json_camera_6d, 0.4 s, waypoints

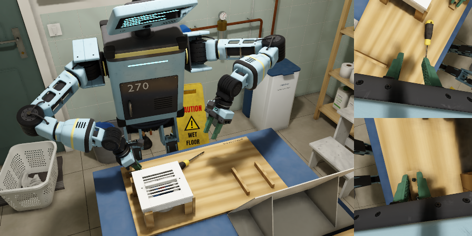R -161 215 1337, 43 65 63, 30 55 -78, 17. L 135 61 1260, -32 88 35, -56 -47 68, 40. Base. Camera 988, -3 -81 -59
{"right": {"position": [-0.161, 0.215, 1.337], "rotation": [0.852, -0.522, -0.042, 0.300, 0.552, -0.778], "gripper": 0.017}, "left": {"position": [0.135, 0.061, 1.260], "rotation": [-0.764, -0.016, -0.644, -0.562, -0.474, 0.678], "gripper": 0.040}, "base": [0.000, 0.000, 0.000]}

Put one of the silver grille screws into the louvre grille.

{"right": {"position": [-0.162, 0.215, 1.337], "rotation": [0.852, -0.522, -0.042, 0.300, 0.552, -0.778], "gripper": 0.011}, "left": {"position": [0.134, 0.061, 1.261], "rotation": [-0.764, -0.016, -0.644, -0.562, -0.474, 0.678], "gripper": 0.040}, "base": [0.000, 0.000, 0.000]}
